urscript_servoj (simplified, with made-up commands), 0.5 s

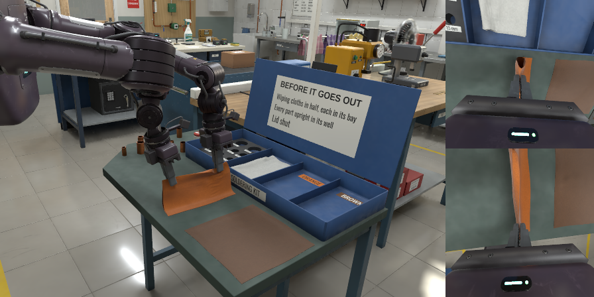R joints 83 3 -108 88 -71 -22 154, 449 43 87, 25 -2 -97, 35 -93 11, 2. L joints 81 17 -102 60 -66 -2 154, 606 102 87, 11 -8 -99, 35 -93 11, 2. Torso joints 782. Base. Camera 316 -875 562, 27 89 -37, 96 -28 3
right: servoj([1.4443, 0.0566, -1.8846, 1.5408, -1.2432, -0.3770, 2.6804])
right: rq_move(250)
left: servoj([1.4153, 0.3046, -1.7732, 1.0431, -1.1469, -0.0273, 2.6894])
left: rq_move(250)
set_torso([0.782])
set_base([0.000, 0.000, 0.0000])

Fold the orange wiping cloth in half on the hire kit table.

right: servoj([1.4013, -0.0637, -1.9164, 1.4271, -1.2703, -0.4003, 2.7014])
right: rq_move(255)
left: servoj([1.3680, 0.4131, -1.7582, 1.1239, -1.0609, -0.0378, 2.6527])
left: rq_move(255)
set_base([0.000, 0.000, -0.0001])
